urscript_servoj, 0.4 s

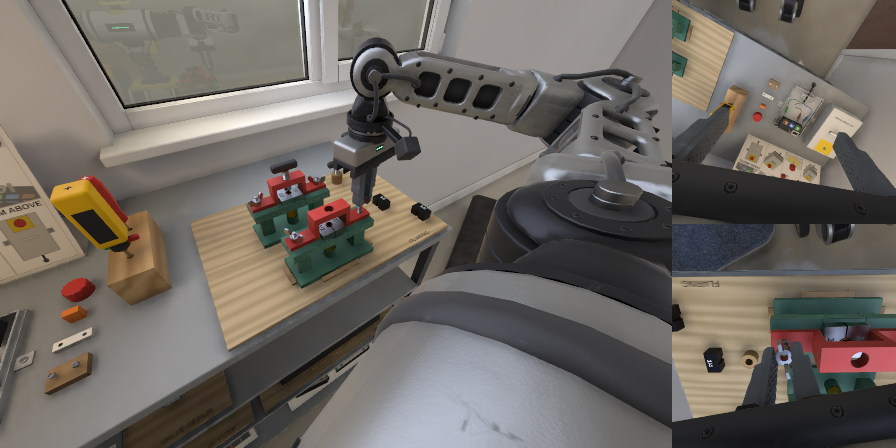R joints 81 91 -69 126 -83 99 -142, 307 -369 148, 0 0 -100, 4 100 0, 16. L joints 160 9 -145 52 -20 114 -157, 405 161 505, 0 0 -100, 0 100 0, 110. Torso joints 392. Base. Head -48 44. Camera 95 -61 429, 49 -53 -69, -74 -67 0
servoj([1.4052, 1.5854, -1.2090, 2.2039, -1.4527, 1.7247, -2.4696]) # right
rq_move(219) # right
servoj([2.7893, 0.1486, -2.5279, 0.9054, -0.3499, 1.9954, -2.7369]) # left
rq_move(0) # left
set_torso([0.392])
set_base([0.000, 0.000, 0.0000])
set_head([-0.8331, 0.7629])

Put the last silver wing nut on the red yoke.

servoj([1.3990, 1.5764, -1.2136, 2.1977, -1.4625, 1.7256, -2.4658]) # right
rq_move(255) # right
set_base([0.000, 0.000, -0.0001])
